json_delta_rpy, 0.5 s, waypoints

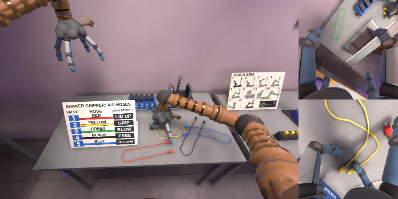R 638 -109 17, 1 -2 -100, -34 94 -2, 51, tips 0 -36 165, 146 0 158, 0 35 165, -146 0 157. L 765 336 477, 0 0 -100, 0 -100 0, 195, tips 0 110 179, 110 0 179, 0 -110 179, -110 0 179. Base. Camera 120 -2 781, 72 -3 -70, -4 -100 0

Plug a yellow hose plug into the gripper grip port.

{"right": {"position": {"x": -0.3, "y": 1.0, "z": -2.2}, "rotation": {"roll": -8.6, "pitch": -2.5, "yaw": 0.1}, "thumb": {"thumb_x": 0.0, "thumb_y": -0.5, "thumb_z": 0.4}, "index": {"index_x": 0.1, "index_y": 0.0, "index_z": -0.1}, "middle": {"middle_x": 0.0, "middle_y": 0.0, "middle_z": 0.1}, "ring": {"ring_x": 0.4, "ring_y": 0.0, "ring_z": 0.4}}, "left": {"position": {"x": 0.4, "y": -0.1, "z": 0.2}, "rotation": {"roll": 0.0, "pitch": -0.1, "yaw": 0.0}}, "base": {"forward": -0.1, "left": 0.1, "turn_left": 0.0}}
